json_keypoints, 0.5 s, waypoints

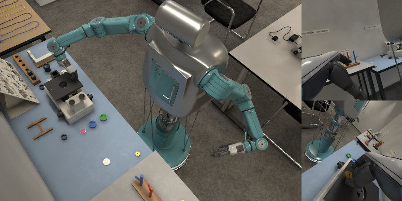R 404 -474 179, 0 0 -100, -7 100 0, 10, tips 12 30 124, 18 65 126, 6 45 69. L 45 400 150, 46 -58 -67, -83 -1 -55, 96, tips 15 12 123, 21 -106 124, 4 -106 125. Base. Camera 735 543 1471, -39 -39 -84, -77 64 6
{"right": {"points": [403.8, -474.9, 298.7, 404.6, -489.4, 178.6, 402.5, -459.5, 178.8], "thumb": [11.5, 30.2, 124.2], "index": [17.7, 65.4, 125.9], "middle": [6.5, 44.8, 69.0]}, "left": {"points": [-9.6, 469.1, 231.1, -3.0, 398.8, 118.0, 93.6, 400.2, 182.3], "thumb": [15.2, 12.0, 123.1], "index": [21.2, -105.7, 124.2], "middle": [4.1, -106.2, 125.3]}, "base": [0.0, 0.0, 0.000]}

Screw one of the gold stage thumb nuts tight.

{"right": {"points": [403.7, -475.2, 299.2, 404.9, -493.7, 179.1, 402.2, -456.0, 179.2], "thumb": [11.2, 24.4, 124.3], "index": [18.1, 69.8, 126.0], "middle": [6.5, 44.8, 68.7]}, "left": {"points": [-9.7, 469.0, 231.1, -3.1, 398.7, 118.0, 93.5, 400.1, 182.3]}}
